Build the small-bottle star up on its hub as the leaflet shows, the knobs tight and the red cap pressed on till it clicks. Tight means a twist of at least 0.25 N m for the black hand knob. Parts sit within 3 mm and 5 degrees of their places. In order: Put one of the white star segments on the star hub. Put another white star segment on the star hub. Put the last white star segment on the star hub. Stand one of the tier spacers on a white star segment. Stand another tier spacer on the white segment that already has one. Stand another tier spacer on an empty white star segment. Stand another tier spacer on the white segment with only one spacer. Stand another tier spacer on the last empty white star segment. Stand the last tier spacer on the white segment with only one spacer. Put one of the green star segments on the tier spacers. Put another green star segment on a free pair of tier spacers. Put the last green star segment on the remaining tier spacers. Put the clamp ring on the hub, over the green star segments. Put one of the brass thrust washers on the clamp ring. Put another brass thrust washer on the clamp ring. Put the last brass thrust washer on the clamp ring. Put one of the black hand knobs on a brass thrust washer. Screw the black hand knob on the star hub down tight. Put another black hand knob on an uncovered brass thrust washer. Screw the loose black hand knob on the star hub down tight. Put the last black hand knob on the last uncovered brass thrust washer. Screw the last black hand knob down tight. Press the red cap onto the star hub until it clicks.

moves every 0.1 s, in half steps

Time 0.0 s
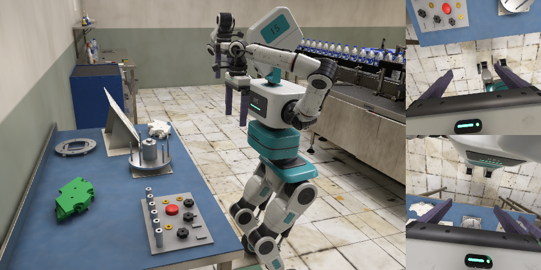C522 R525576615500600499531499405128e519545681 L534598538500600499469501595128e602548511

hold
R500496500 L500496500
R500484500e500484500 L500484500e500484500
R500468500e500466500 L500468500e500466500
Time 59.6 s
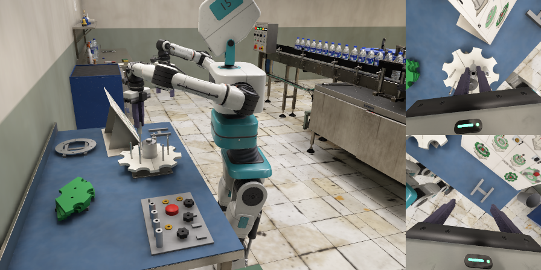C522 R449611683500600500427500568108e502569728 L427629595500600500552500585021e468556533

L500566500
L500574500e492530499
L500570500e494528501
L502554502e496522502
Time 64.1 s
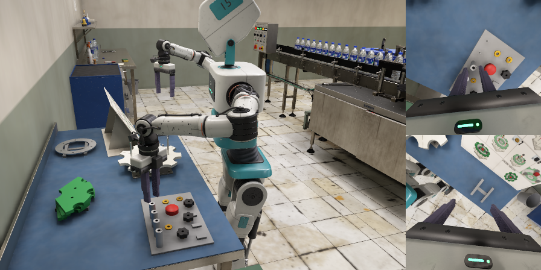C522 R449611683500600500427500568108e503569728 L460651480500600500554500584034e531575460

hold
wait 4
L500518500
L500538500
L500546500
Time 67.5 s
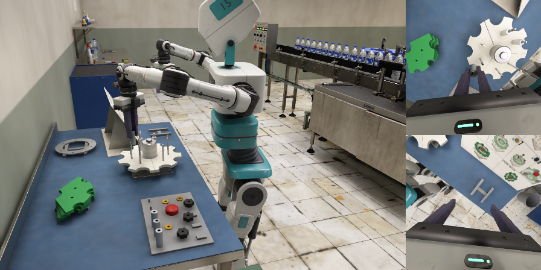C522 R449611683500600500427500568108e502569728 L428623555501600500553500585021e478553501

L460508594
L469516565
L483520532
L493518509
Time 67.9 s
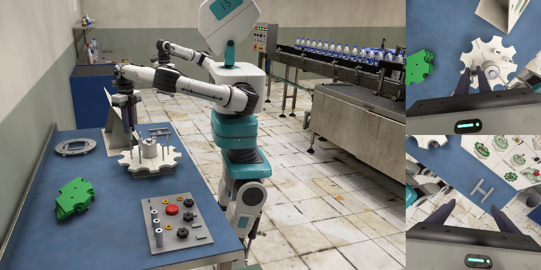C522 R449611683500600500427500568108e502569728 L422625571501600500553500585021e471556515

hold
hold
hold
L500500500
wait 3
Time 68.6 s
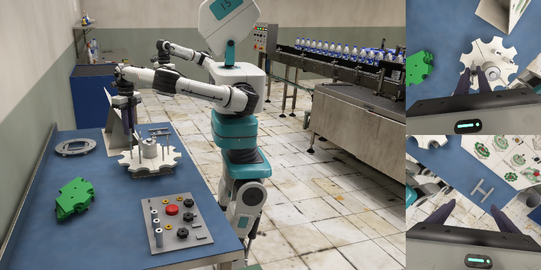C522 R449611683500600500427500568108e502569728 L421627571500600500553500585021e471557515

L500510498
L502520498
L502530498
L500540500e496512500
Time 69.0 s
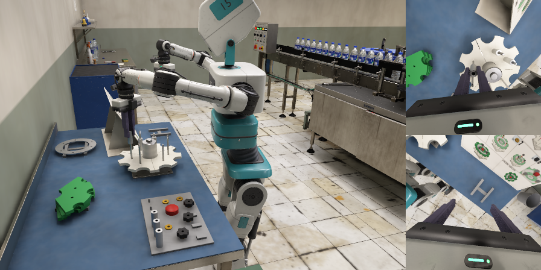C522 R449611683500600500427500568108e502569728 L422630570500600500553500585021e470558514

L500560502e494520501
L500572502
L500564500
L500546500
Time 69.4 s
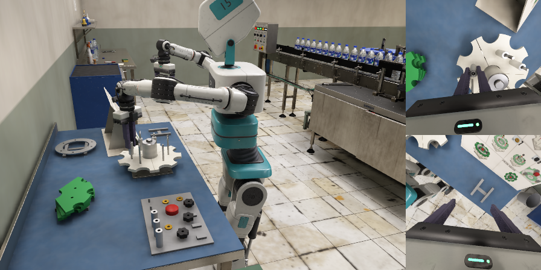C522 R449611683500600500427500568108e503569728 L422643570501600500553500585021e469564514

L500530500
L500518500
L500508500
hold
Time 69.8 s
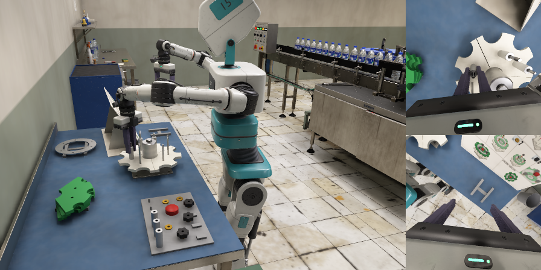C522 R449611683500600500427500568108e503569728 L422649570500600500553500585021e468567514

hold
L500502500500500500515
L500502500500500500510
hold
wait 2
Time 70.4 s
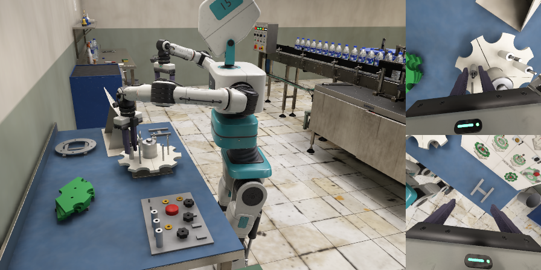C522 R449611683500600500427500568108e503569728 L422649570500600500553500585031e468567514

hold
L500490500
L500472500
L503446494
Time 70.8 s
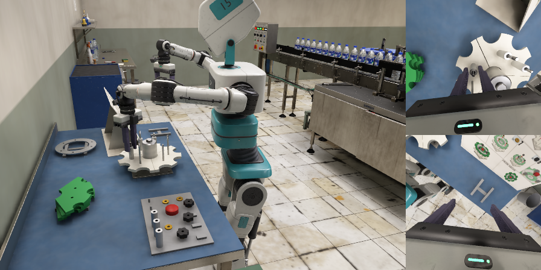C522 R449611683500600500427500568108e503569728 L422647570500600500553500585031e469566514

L506420484e516454486
L516410461500500500503
L529416431
L540438404
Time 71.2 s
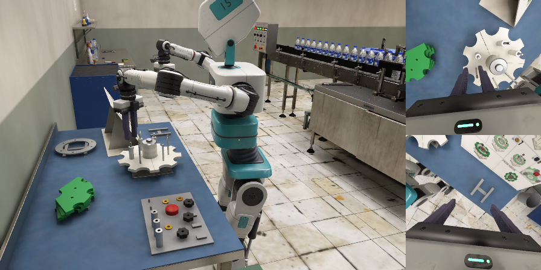C522 R449611683500600500427500568108e502569728 L426627559499600500553500585031e474556505

L546464390e560484408
L548486384e568494409
L548500382e572508411
L549510380498502498500e575518417
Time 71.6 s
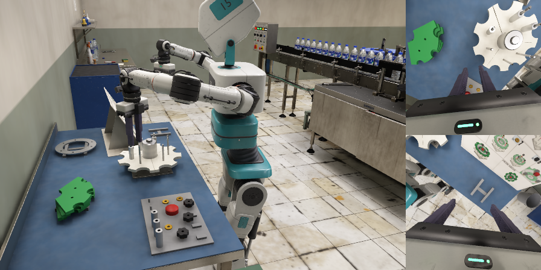C522 R449611683500600500427500568108e503569728 L435624538499600501553500585034e489555485

L549516380e578522426
L548524382e581530432
L548528384e583536440
L548534386e586534449
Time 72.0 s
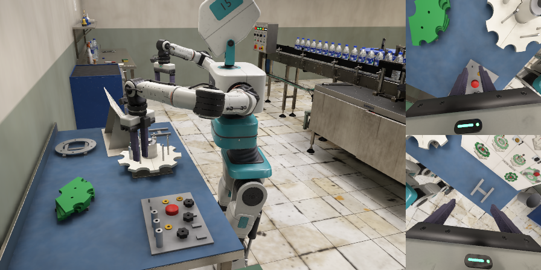C522 R449611683500600500427500568108e503569728 L447630509500600500554500584034e507562469

L548538386
L546540388
L546544390
L543546394498502500500
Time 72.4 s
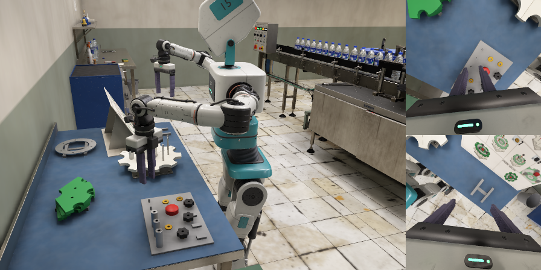C522 R449611683500600500427500568108e503569728 L457639484500600501554500584034e526570461

L540550402
L533548419
L524544444
L513534467
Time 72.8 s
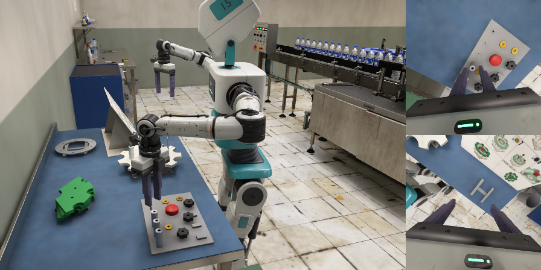C522 R449611683500600500427500568108e503569728 L463649469500600500554500584034e537576459

L503522486
L500512496
hold
hold
hold
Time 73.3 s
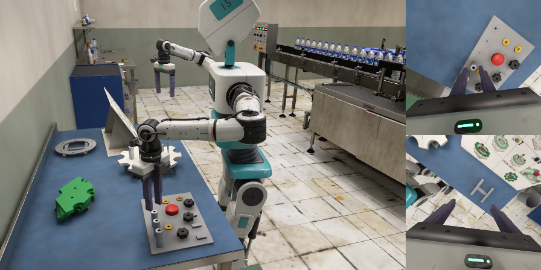C522 R449611683500600500427500568108e502569728 L463651468500600500554500584034e537577459

hold
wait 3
L500520502
L500538502
L500546500
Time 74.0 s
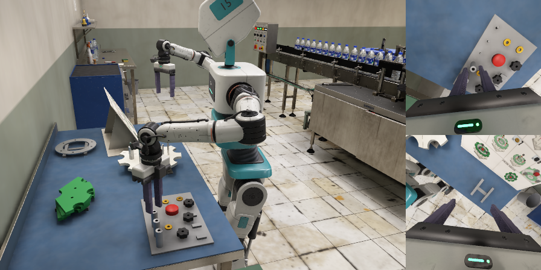C522 R449611683500600500427500568108e502569728 L463655468500600500554500584034e537577459

L500542500
L500532500
L500520500500500500466
hold
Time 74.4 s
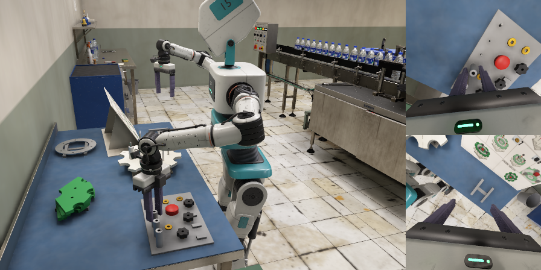C522 R449611683500600500427500568108e502569728 L463662468500600500554500584034e535578459

hold
hold
hold
hold
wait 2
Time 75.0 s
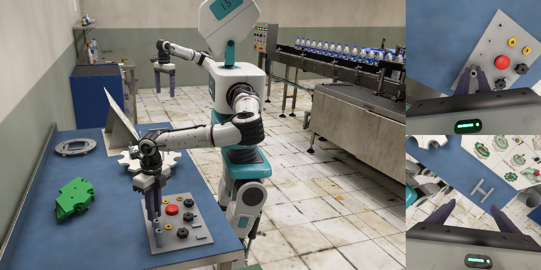C522 R449611683500600500427500568108e502569728 L463662468500600500554500584021e535578459

L498482500
L498460502
L497432508
L496412518
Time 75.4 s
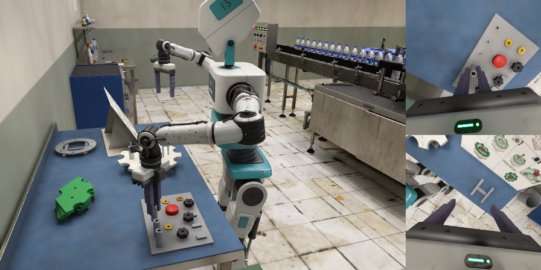C522 R449611683500600500427500568108e502569728 L463657468500600500554500584021e536577459

L486404543e484476502
L476408572e461466506
L468422593e443462510
L467436603e434462515
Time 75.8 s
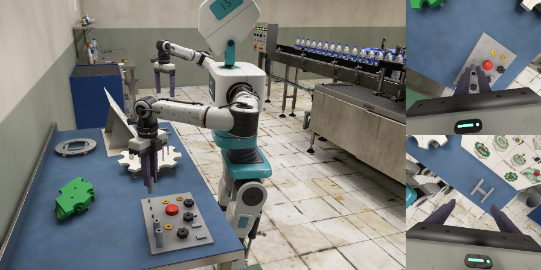C522 R449611683500600500427500568108e502569728 L459637480500600499554501584021e529571460

L464448611502498500500e429458521
L464456613e425456528
L462462615e420454538
L460466618
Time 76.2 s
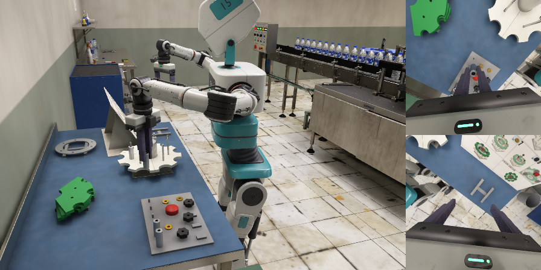C522 R449611683500600500427500568108e502569728 L452625504500600499553501585021e513561466

L460472618
L462476619
L461482621502498500500e420468570
L461486621e423470579
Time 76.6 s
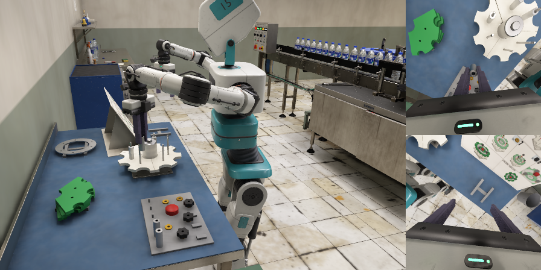C522 R449611683500600500427500568108e502569728 L443619530500600499553500585021e494554480

L462492615e431478581
L465500605e440488578
L474510580
L482516554
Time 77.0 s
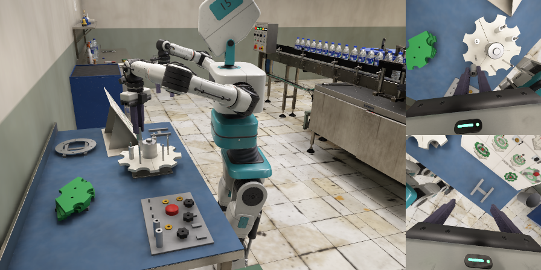C522 R449611683500600500427500568108e502569728 L435619556501600499553500585021e481551497

L489518527
L495516508
hold
L500502498
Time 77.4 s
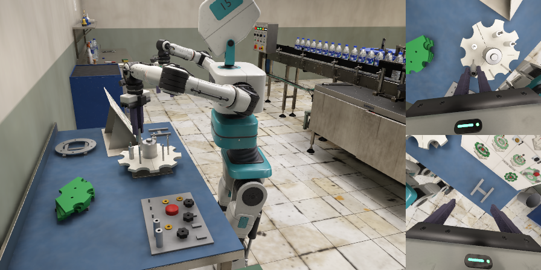C522 R449611683500600500427500568108e502569728 L434622559500600500553500585021e479552500

hold
hold
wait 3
L500508500
L502518500
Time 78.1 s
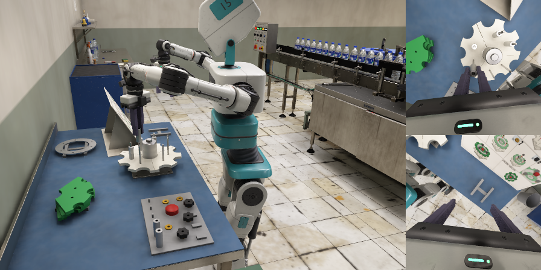C522 R449611683500600500427500568108e502569728 L434623559500600500553500585021e479552500

L502526498
L500534498
L500550500
L500566502e492524499
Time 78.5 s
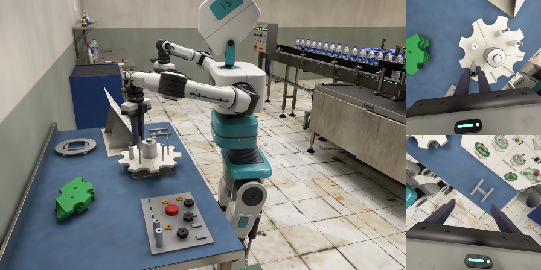C522 R449611683500600500427500568108e502569728 L434633559500600500553500585021e478556499

L500574500e490526503
L500570500e490528503
L500554500
L500538500
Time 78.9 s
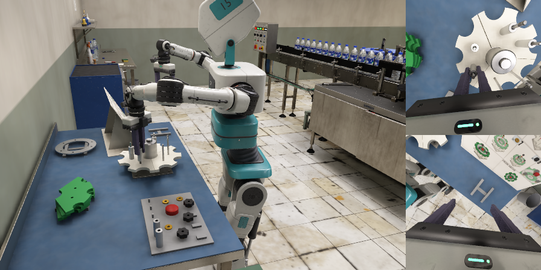C522 R449611683500600500427500568108e502569728 L434646559500600500553500585021e476562500

L500522500
L500514500
L500506500
L500502500
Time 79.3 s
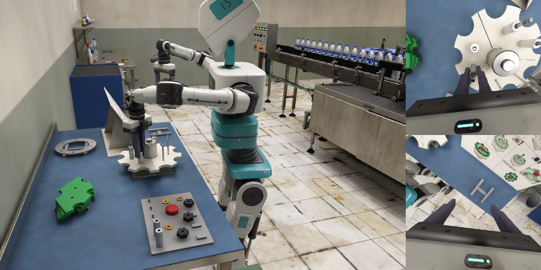C522 R449611683500600500427500568108e502569728 L434649559500600500553500585021e475564500

hold
hold
L500500500500500500515
L500500500500500500510
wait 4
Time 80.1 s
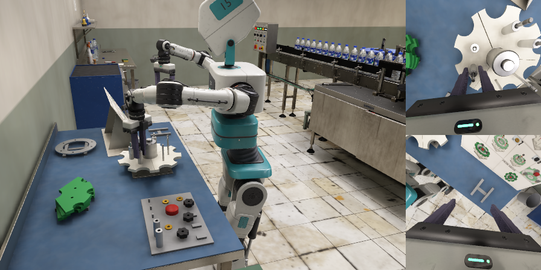C522 R449611683500600500427500568108e502569728 L434649559500600500553500585031e475564499

L500490500
L500474500
L500446500
L500416498
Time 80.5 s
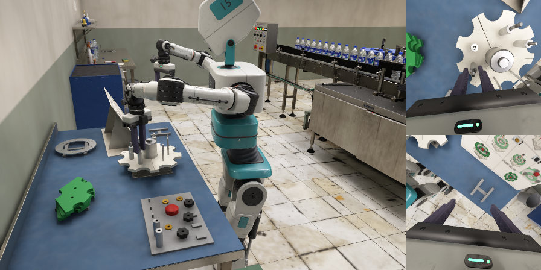C522 R449611683500600500427500568108e502569728 L434643559500600500553500585031e476561499

L506404483500500500503e524454486
L515410453e538456468
L526434420e552474443
L535464395e564498422
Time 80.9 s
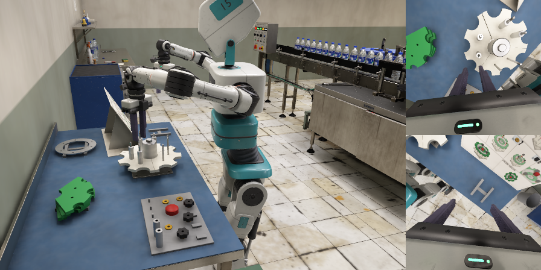C522 R449611683500600500427500568108e502569728 L437624550499600500553500585034e484553491

L539488379e575512415
L541504376e581522420
L541514376e584528428
L539522377498502498500e583532438
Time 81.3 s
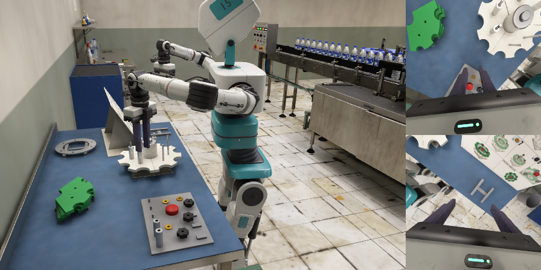C522 R449611683500600500427500568108e503569728 L445624523499600501553500585034e502558473

L539526377e584538446
L541530380e585540455
L541534380e582540464
L538536381e579538472
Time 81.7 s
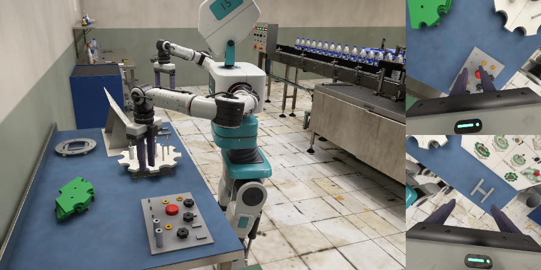C522 R449611683500600500427500568108e503569728 L455632493500600501554499584034e521566463

L536540381
L536544383
L538548387498502500500
L535550393
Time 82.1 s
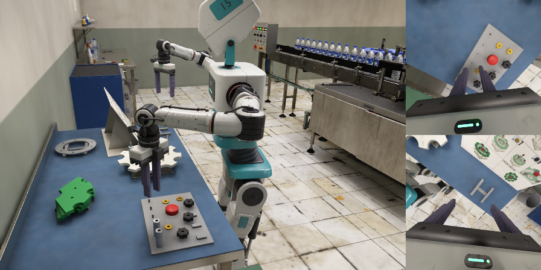C522 R449611683500600500427500568108e503569728 L463641468500600501554499584034e536575459

L527548410
L519544438
L512534465
L504522484
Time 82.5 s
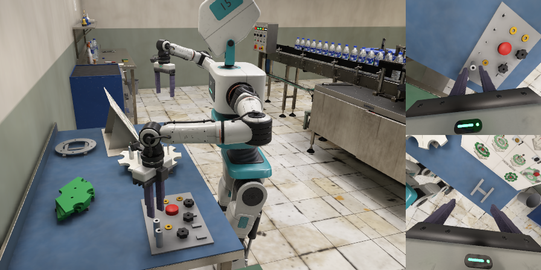C522 R449611683500600500427500568108e502569728 L467650456500600500554499584034e541578459

L500514496
hold
hold
hold
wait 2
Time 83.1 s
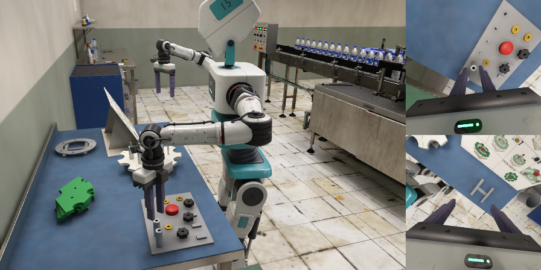C522 R449611683500600500427500568108e502569728 L467651456500600500554500584034e541578459

hold
hold
L500518500
L502538500
L502546500
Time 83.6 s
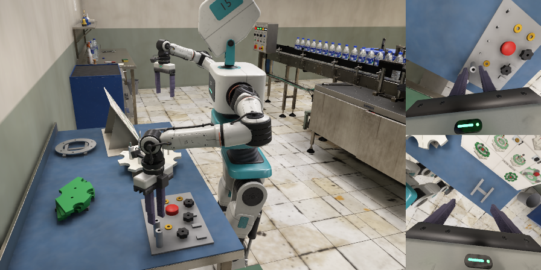C522 R449611683500600500427500568108e502569728 L467655456500600500554500584034e541578459

L500542500
L498532500
L500520500500500500466
L500508500
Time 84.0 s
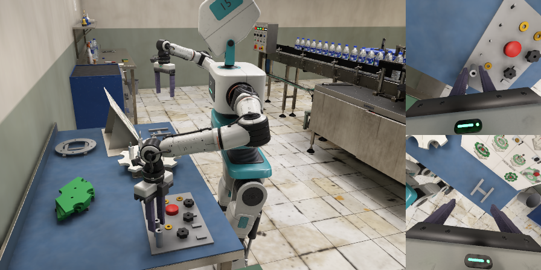C522 R449611683500600500427500568108e502569728 L467663456501600500554500584034e540579459

L500502500
hold
hold
hold
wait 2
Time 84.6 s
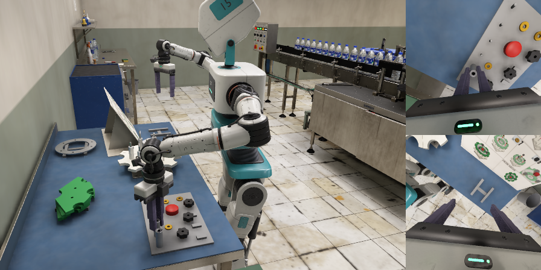C522 R449611683500600500427500568108e502569728 L467663456500600500554500584021e540579459

L500482500
L500460502
L499432510
L500412522
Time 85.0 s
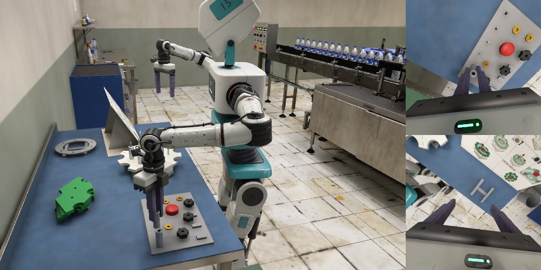C522 R449611683500600500427500568108e502569728 L467652458500600500554500584021e541578459

L498408554500502500500
L497416584500504500500
L495430604500504498500
L494444616502504498500e463472504
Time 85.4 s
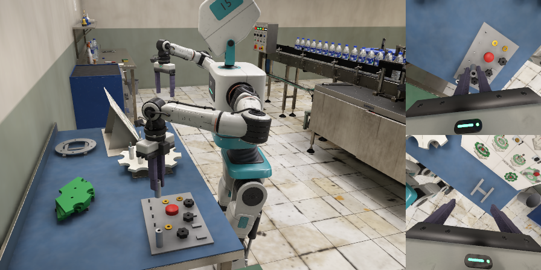C522 R449611683500600500427500568108e502569728 L466635476499600499556501583021e540576459

L493454622502506498500e455464505
L495460624
L495466624502504498500
L495470626502504498500
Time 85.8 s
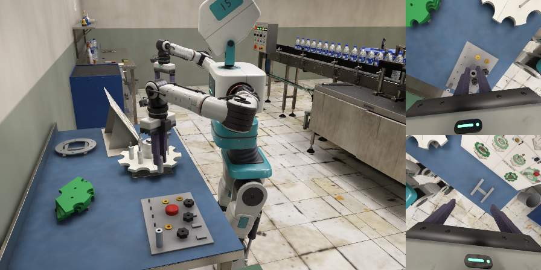C522 R449611683500600500427500568108e502569728 L465626503500600499559501581021e528568461

L495474630502504498500
L495476630502504500500e418444538
L495480630502504500500
L494482632502504500500
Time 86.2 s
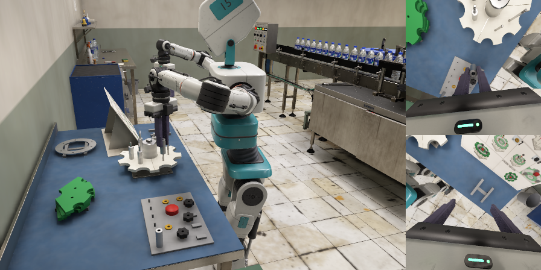C522 R449611683500600500427500568108e502569728 L464621530500600499561501579021e510557469

L494486632504504498500
L494488632504504498500e415456580
L492492632502504500500e418458592
L492494632502506500500e423466599
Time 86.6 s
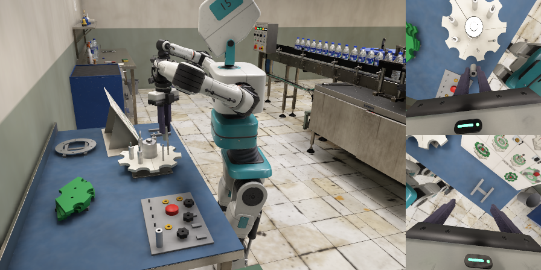C522 R449611683500600500427500568108e502569728 L463618558500600499564501577021e491547486

L495498628504506500500e433476600
L496504616502504500500e444484597
L496512592e458494578
L495518564502502500500e472502553
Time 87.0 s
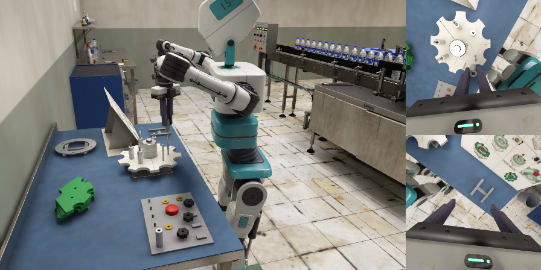C522 R449611683500600500427500568108e502569728 L462619580500600499566501575021e479543507

L496520534
L499516512
L500510502502500500500
hold
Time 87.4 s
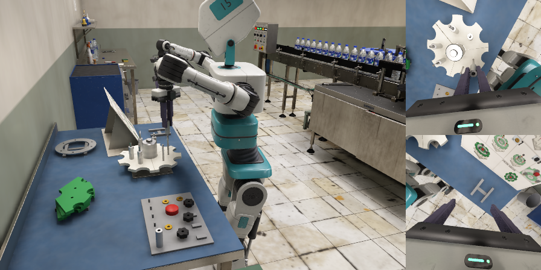C522 R449611683500600500427500568108e502569728 L462622583500600500566500575021e477545511

hold
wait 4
L500508500
L500518500
L502526500
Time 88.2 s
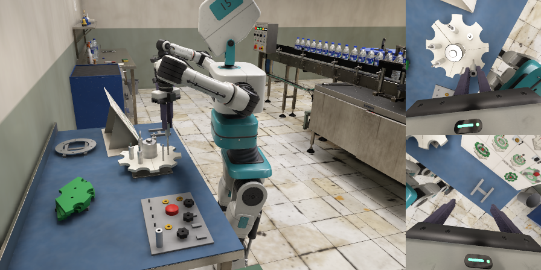C522 R449611683500600500427500568108e502569728 L462625583500600500566500575021e477546511

L502532500
L500550500
L500566500
L500574500e485528507
